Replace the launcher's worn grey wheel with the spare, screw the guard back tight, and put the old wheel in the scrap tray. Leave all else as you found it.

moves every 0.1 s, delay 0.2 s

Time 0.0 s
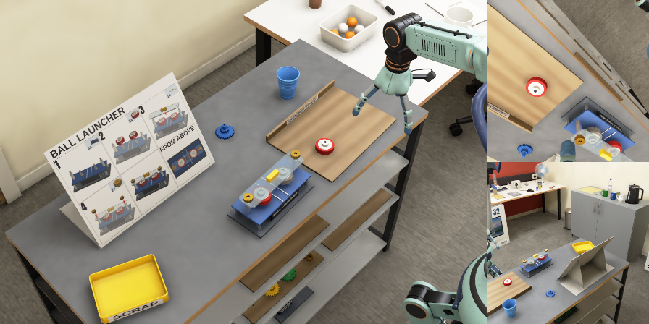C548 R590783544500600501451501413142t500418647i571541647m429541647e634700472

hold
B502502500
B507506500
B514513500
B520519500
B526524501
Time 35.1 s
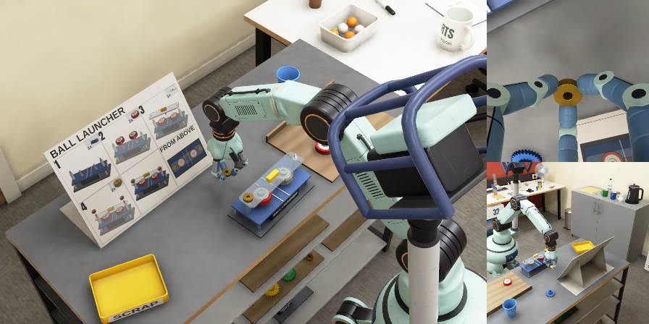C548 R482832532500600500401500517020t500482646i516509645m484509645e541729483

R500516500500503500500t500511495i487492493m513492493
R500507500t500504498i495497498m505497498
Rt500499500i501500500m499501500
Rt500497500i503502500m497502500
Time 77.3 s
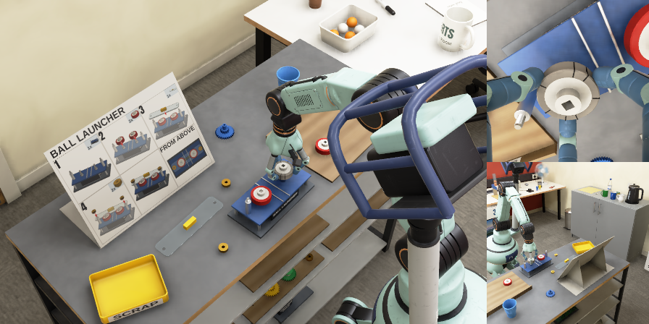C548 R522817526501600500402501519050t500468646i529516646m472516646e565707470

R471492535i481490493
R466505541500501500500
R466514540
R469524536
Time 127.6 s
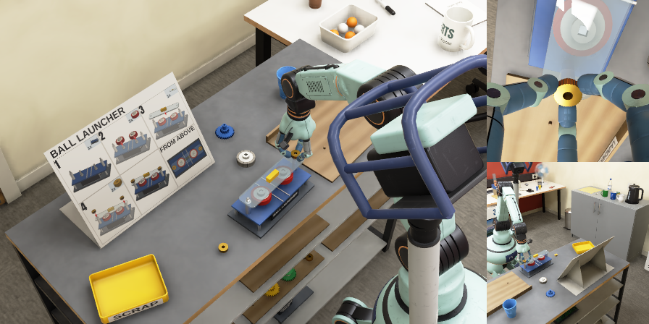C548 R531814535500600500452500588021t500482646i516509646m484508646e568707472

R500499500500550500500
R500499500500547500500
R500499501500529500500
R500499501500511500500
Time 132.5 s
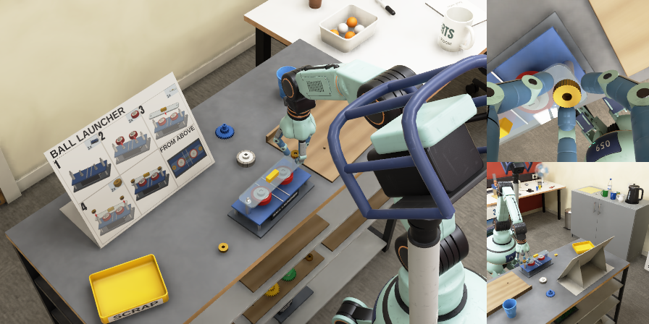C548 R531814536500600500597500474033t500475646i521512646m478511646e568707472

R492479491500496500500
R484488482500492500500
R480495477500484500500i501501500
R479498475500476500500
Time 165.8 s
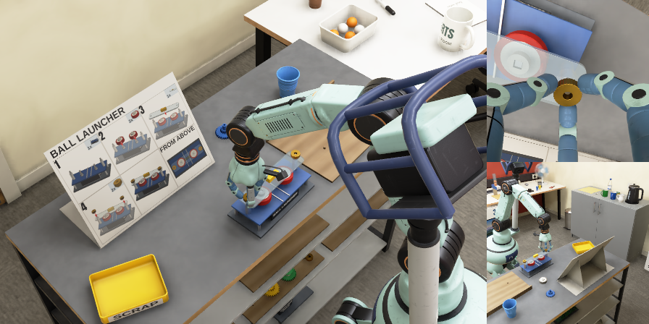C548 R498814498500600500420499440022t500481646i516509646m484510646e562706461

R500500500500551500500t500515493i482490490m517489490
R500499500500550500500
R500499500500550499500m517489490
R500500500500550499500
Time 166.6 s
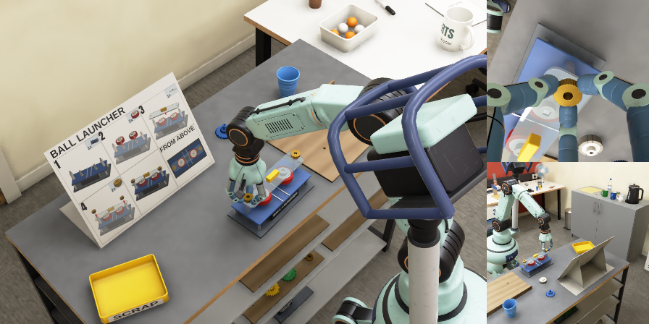C548 R498814498500600500432500573020t500482646i516509646m484510645e562706461

R500500500500547500500
R500499500500530500500
hold
Rt500512495i485492492m514490492
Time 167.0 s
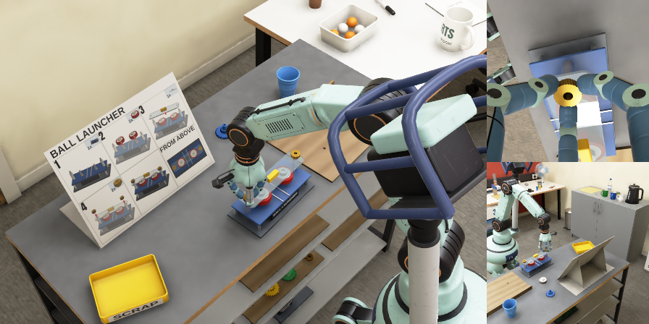C548 R498814498500600500498500600020t500482646i516509646m484510646e562706461

Rt500510496i488494494m511492494
hold
R500500500
R500500500500504500500
R500500500500512499500
R500500500500517499500
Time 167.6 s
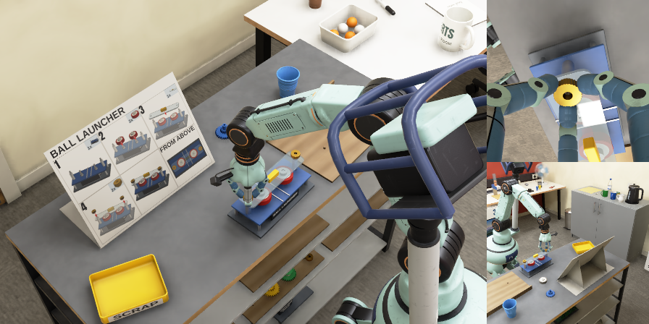C548 R498814498500600500499500600021t500481646i516509646m484509646e562706461

R500500500500517500500
R500500500500517500500
R500500500500518500500
R500500500500518500500
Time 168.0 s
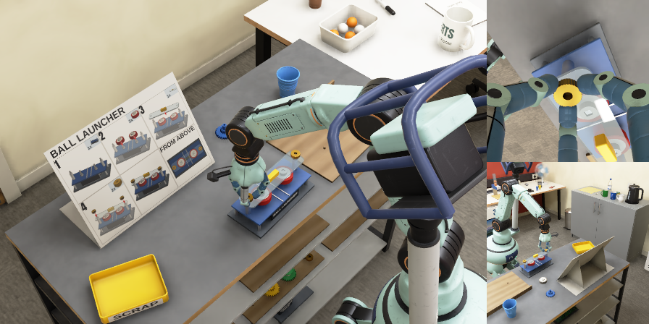C548 R498814498500600500523500597021t500481646i516509646m484509646e561706461

R500500500500518500500
R500500500500518500500
R500500500500518500500
R500500500500518500500t500511495i486494493m511490493
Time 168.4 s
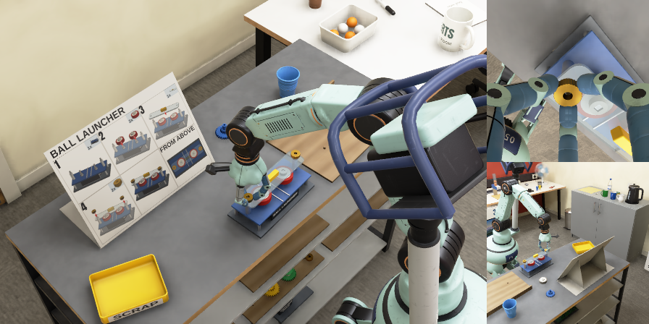C548 R498814498500600500548500588021t500482646i516509646m484510646e562706461

R500500500500518499500t500513494i484493492m513488492
R500500500500518499500t500514493i482493490m515487490
R500500500500518500500t500515493i481492490
R500499500500518500500i481493490m515486490
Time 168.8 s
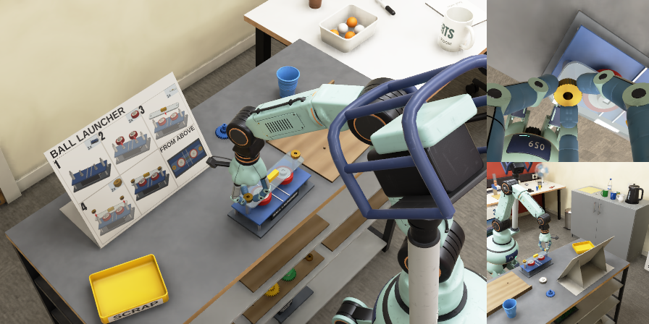C548 R498814498500600499567500574021t500482646i517508646m485510646e561706461

R500499500500518500500
R500500500501515500500
R500500500501511500500
R500499500500508500500i479496490m513483490
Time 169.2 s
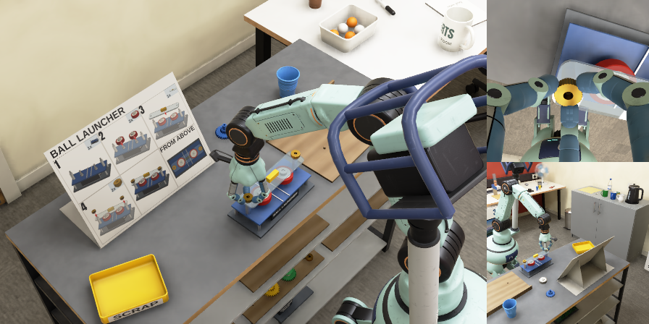C548 R498814498500600499584501554021t500482646i517507646m485511646e562706461

R500499500500507500500
R500500500500506500500
R500500499500506500500i480498490m513481489
R500499499500506499500
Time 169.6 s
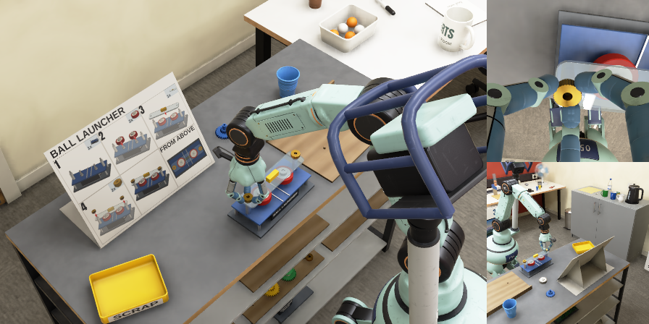C548 R498814498500600500591500541021t500482646i517506645m485512646e562706461

R500499499500506499500i479499490m513480489
R500500499500507500500
R501500500500507500500
R501500500500507500500i477499489m516486489
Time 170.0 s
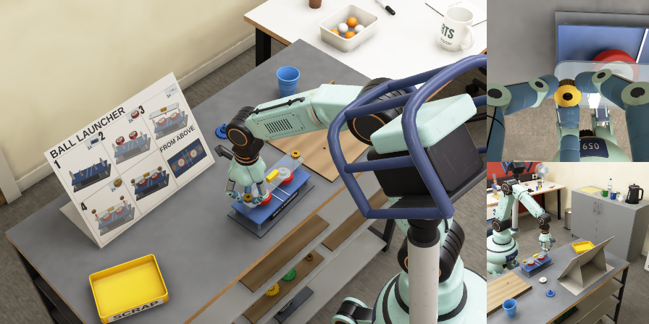C548 R498814498500600500594500535021t500482646i517506645m484510646e561706461

R500500500500500500500
hold
Ri481493490m517487490
hold
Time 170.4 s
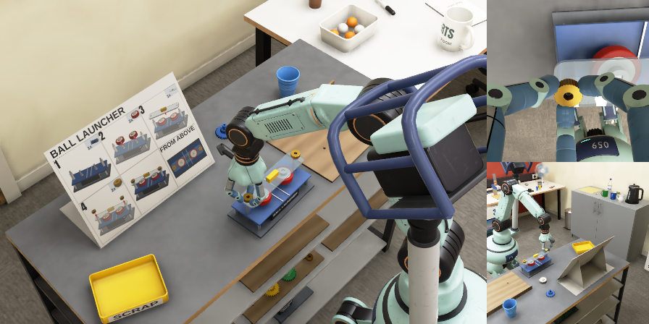C548 R498814498500600500595500530020t500483646i515511645m482507646e561706461

Ri482492490m517488489
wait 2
Rt500513493i483492490m517490490
Rt500506497i491496496m508495496
R500500500500500500500t500499500i500501500m499500500
Rt500498500i502501500m498501500
Rt500496500i503502500m496502500
Rt500496500i503502500
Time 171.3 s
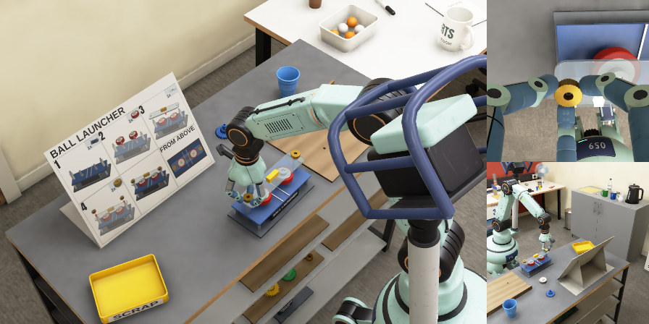C548 R498814498500600500595500531023t500481646i516511646m482508646e561706461

hold
Rt500498500i502500500m499501500
R500492500t500487501i512505501m490508501
R500480500t500479501i519509501m483512501
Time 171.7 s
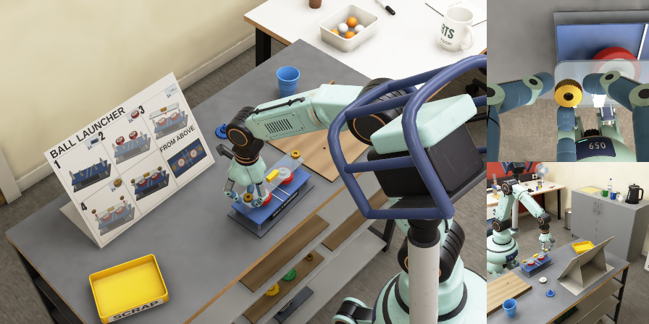C548 R498814498500600500595500531031t500477646i519513646m478510646e561706461

R500480512500501500500t500482500
R500488531500503500500
R500497544500507500500
R500501549500511500500i502501500
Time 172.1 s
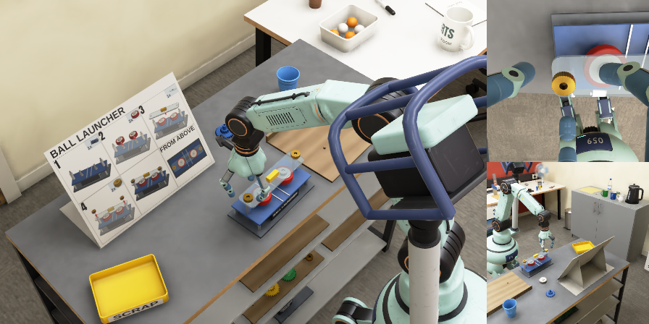C548 R498807504500600500596500529070t500456647i537522647m463521647e562706462

R500502551500514500500m499501500
R500504550500515500500
R500506550501515500500
R500509549501515500500
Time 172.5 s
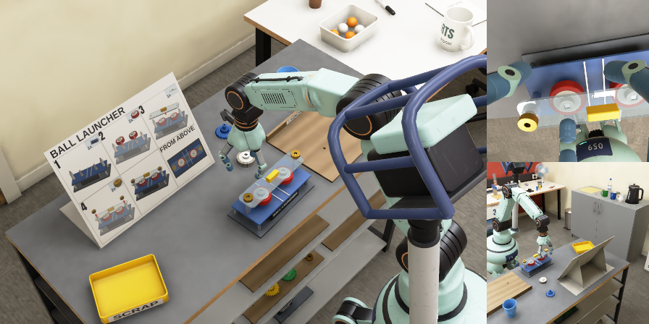C548 R497808525500600499600500510073t500455647i538522647m462522647e557712472

R500514548501515500500
R499519546501515500500
R500525538501515500500
R500531529501514500500
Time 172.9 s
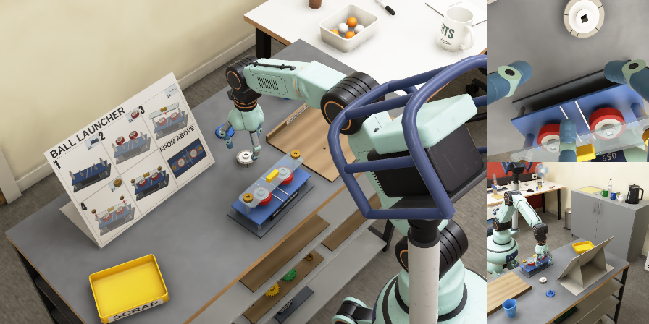C548 R497814546500600499599500487073t500455647i539522647m461522647e551723485

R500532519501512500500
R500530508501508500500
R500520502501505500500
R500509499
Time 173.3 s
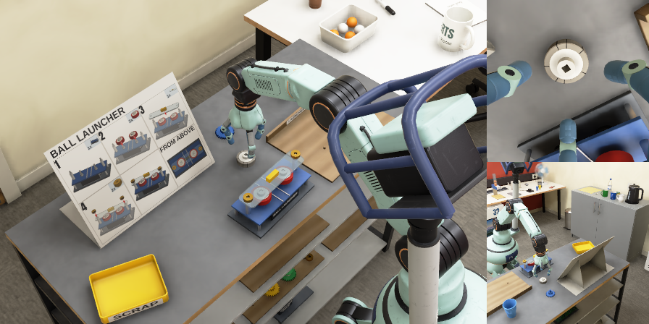C548 R497827555500600499595500470073t500455647i539522647m461522647e547732493

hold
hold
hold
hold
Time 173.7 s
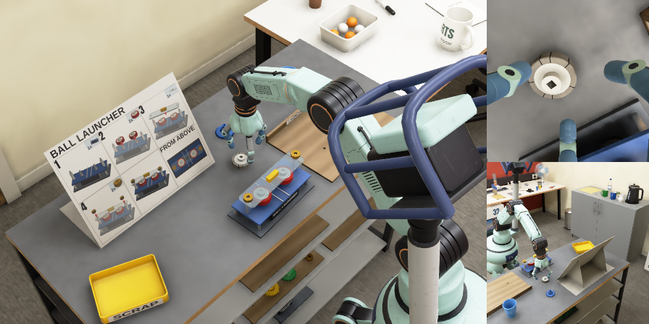C548 R497829555500600500595500468073t500455647i539522647m461522647e547732493

hold
R500490500500496500500
R500479500500490500500
R500474500500482500500
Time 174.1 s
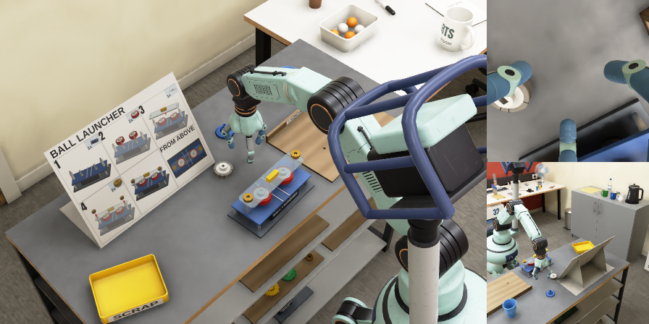C548 R497827555500600500595500470073t500455647i539522647m461522647e547732493

R500475501500474500500
R500476501500466501500
R499476500500460501500
R497476498500457500500
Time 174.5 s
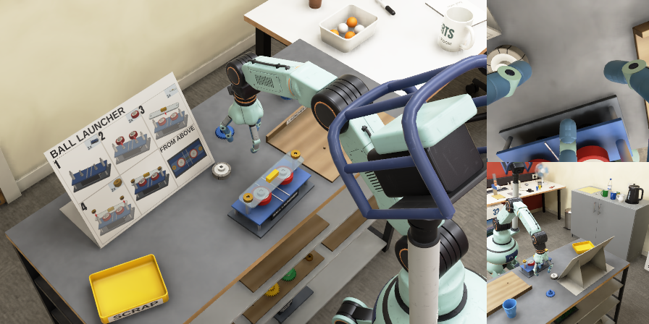C548 R497818555500600500600500500073t500455647i539522647m461522647e549729491

R494480496500456500500
R487487492500456500500
R481494489500457500500
R478498488500457500500
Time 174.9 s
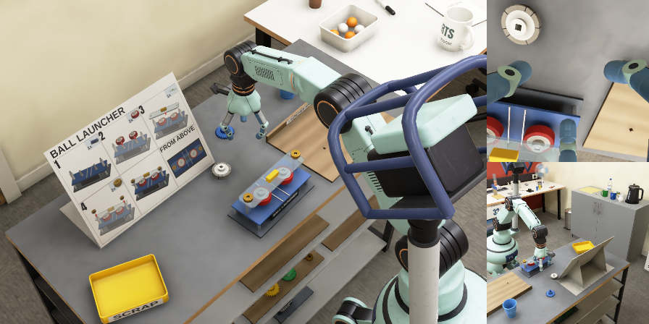C548 R495808554499600500580500560073t500455647i539522647m461522647e550727489

R479500487499457500500
R479501487499456500500
R480504487500456500500
R485511490500457501500
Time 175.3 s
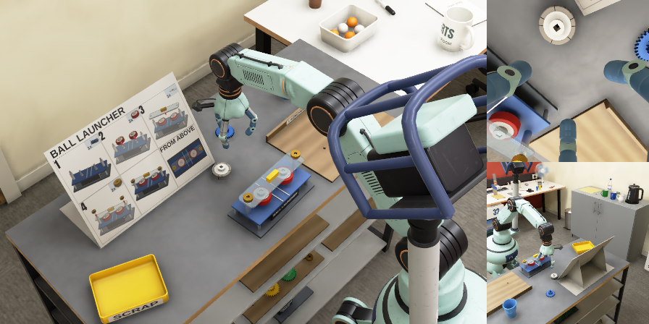C548 R486808548500600500527500596073t500455647i539522647m461522647e546728488

R490518494500457501500
R496522498500457500500
R499524499500457500500
R500525500500462501500
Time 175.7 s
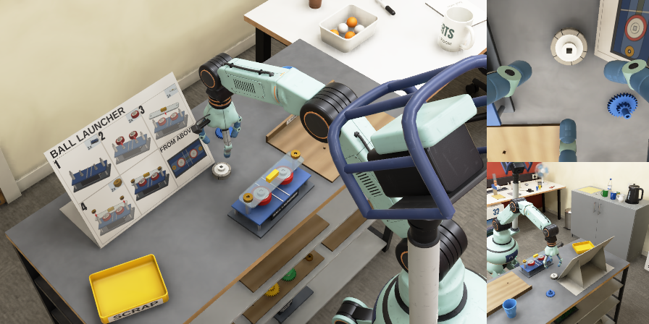C548 R480814544500600500456500590073t500455647i539522647m461522647e542732487

R500525500500469501500
R500525500500478500500
R500522500500487500500
R500514500500494500500
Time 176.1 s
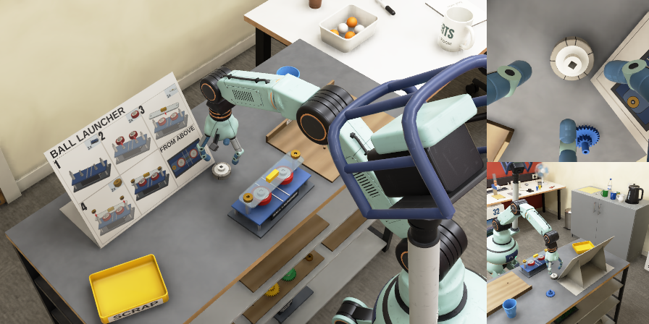C548 R480825545500600500420500560073t500455647i539522647m461522647e540735489

R500504500
hold
hold
R497512498
R495524496
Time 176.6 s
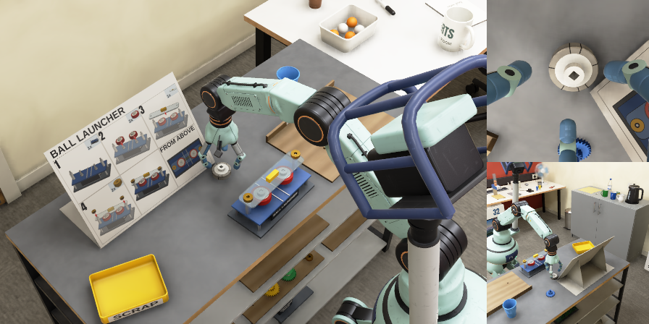C548 R480829544500600500417500556073t500455647i539522647m461522647e540736489

R496526496
R499519499t500506500i495497500m505497500
R501511500t500512500i490494500m510494500
Rt500512500i489494500m511494500
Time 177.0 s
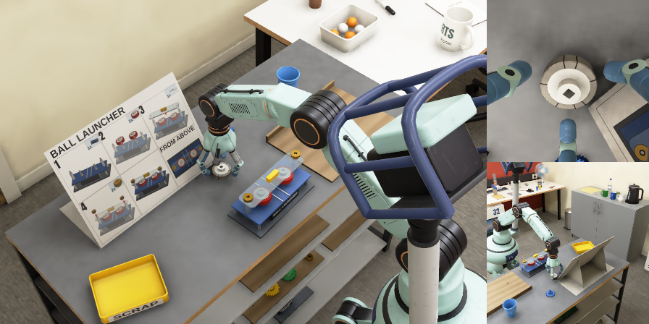C548 R478837543500600500417500556073t500456647i538522647m461522647e537740490

Rt500503499i495497499m505497499
Rt500507498i489494497m510494497
Rt500513495i482490493m517490493
Rt500517495i480488492m520489492
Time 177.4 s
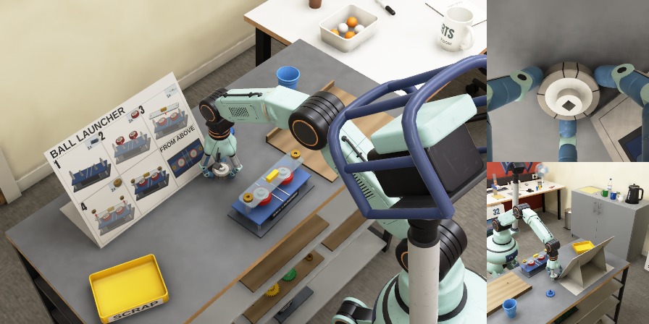C548 R479839543500600500417500556053t500466647i530518647m470517647e537740491

R500497500
R500487500t500515495
R499475499m520489492
R496462492
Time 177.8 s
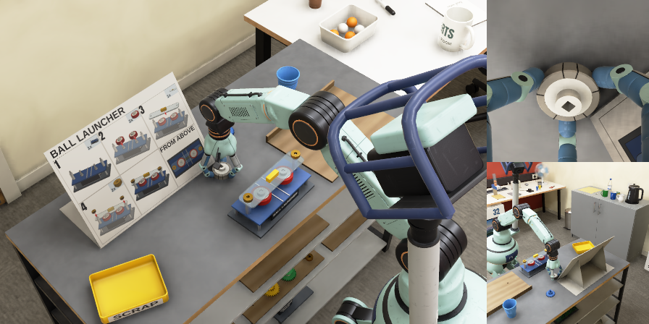C548 R479839543500600500417500556049t500468646i529517646m471516646e537740491

R491456483500499500500
R484463471500497500500
R479475460500495499500
R476487454500494499500
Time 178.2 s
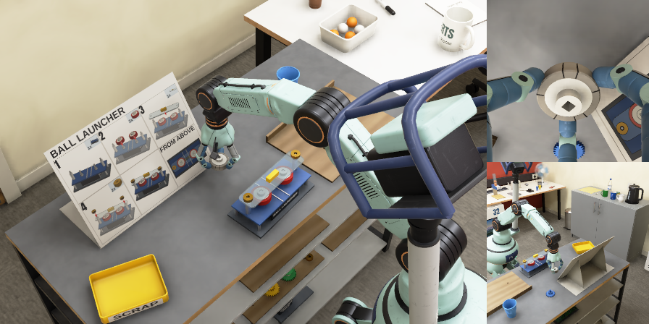C548 R477824540499600500417499556049t500468646i529516646m471516646e539734486

R474494451499494500500
R474498451499494500500
R474499451500494500500
R474500450500493500500
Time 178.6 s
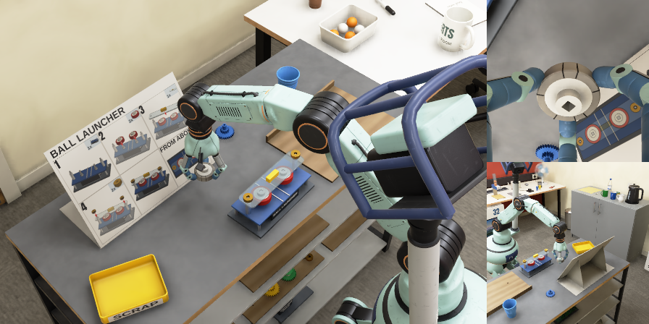C548 R467817520500600500413500548049t500468646i529516646m471516646e537729477

R474501450499493500500
R474501450499494500500
R473501450499494501500
R474502450500493501500
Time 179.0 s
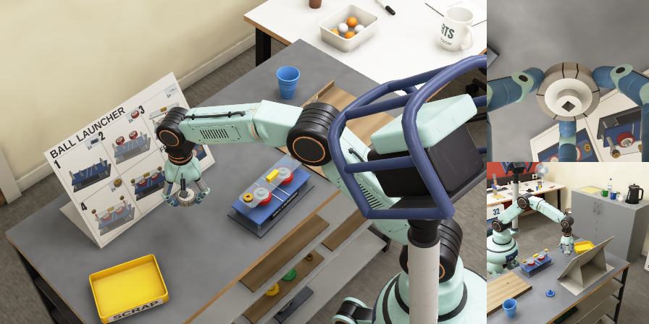C548 R455817496500600500408500539049t500468646i529516646m471516646e531730466

R474502451500493500500
R474502450499493500500
R474503451499494500500
R474504451500494500500
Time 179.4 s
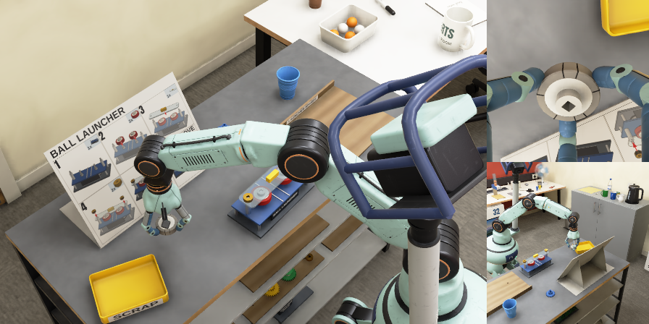C548 R445817477500600501405500530049t500468646i529516646m471516646e527733459

R475505452500494501500
R475507453500494501500
R477510456499495500500
R484517469499497500500
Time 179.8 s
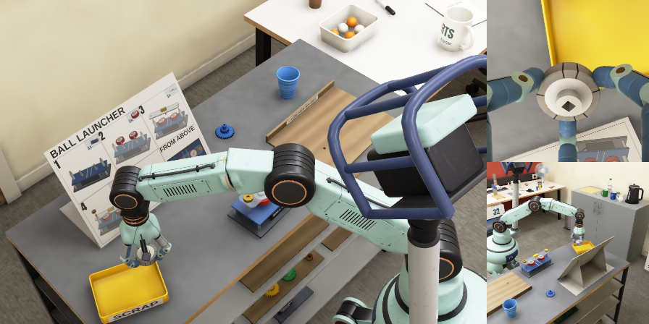C548 R434819456500600500402500521049t500468646i529516646m471516646e519742450

R491520483
R497513494500499501500
hold
R500500500
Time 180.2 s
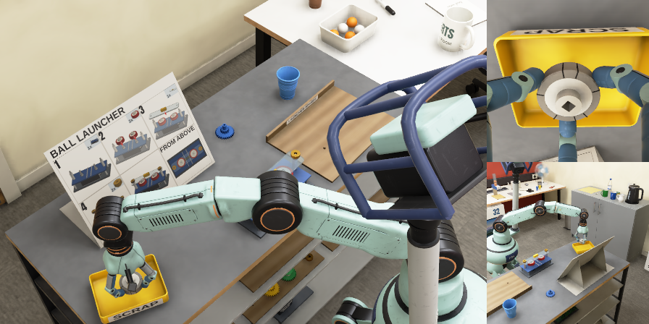C548 R427826442500600500401500517049t500468646i529516646m471516646e513753443

hold
R499501501
R498509504
R496517506i480489491
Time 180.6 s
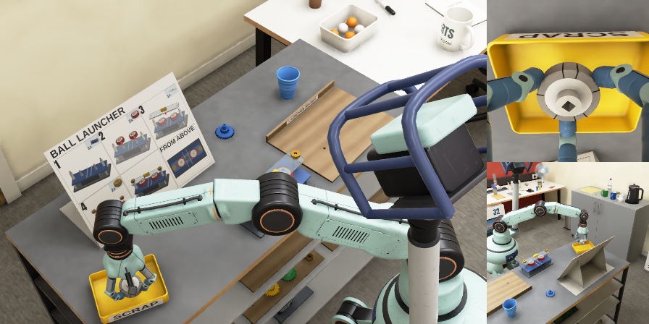C548 R426827441500600500401500516049t500468646i529516646m471516646e512753443

R497521505
R499520502
R500517500
R500511500t500511497i485492495m515492495
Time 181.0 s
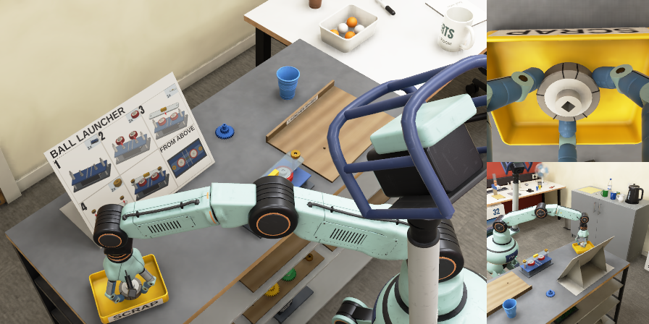C548 R425834443500600500401500516049t500468646i529516646m471516646e511757444

R500506500t500504499i495497499m505497499
Rt500499500i501500500m499500500
Rt500497500i503501500m497502500
Rt500495500i504502500m496502500
